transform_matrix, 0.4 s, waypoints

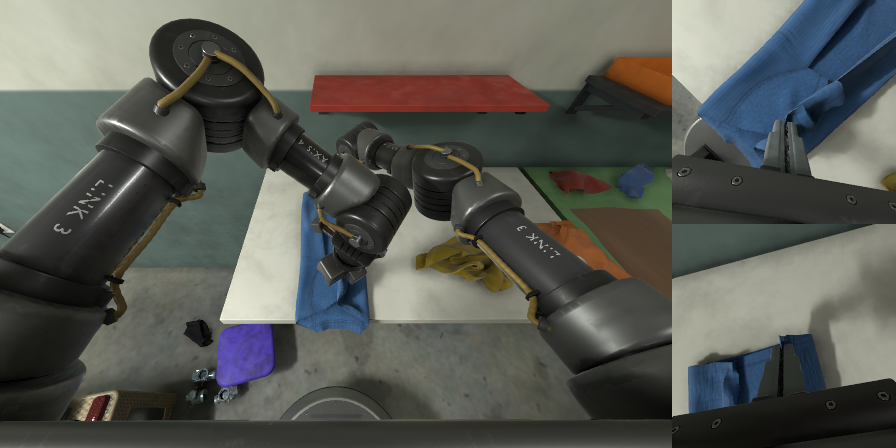R 776 -38 854, 54 1 -84, 1 -100 -1, 2. L 416 -7 888, 23 16 -96, 57 -82 0, 2. Base. Head 0 49. Camera 129 0 1392, 66 0 -75, 0 -100 0
right matrix: 0.842 0.014 0.539 0.776 0.007 -1.000 0.015 -0.038 0.539 -0.008 -0.842 0.854; gripper: 0.002
left matrix: 0.788 0.570 0.232 0.416 0.548 -0.822 0.157 -0.007 0.280 0.003 -0.960 0.888; gripper: 0.002
base: 0.000 0.000 0.000
head: -0.002 0.849

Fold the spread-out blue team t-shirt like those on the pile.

right matrix: 0.841 0.014 0.540 0.775 0.008 -1.000 0.013 -0.027 0.540 -0.007 -0.841 0.840; gripper: 0.001
left matrix: 0.669 0.725 0.163 0.419 0.706 -0.688 0.167 0.022 0.233 0.003 -0.972 0.854; gripper: 0.001
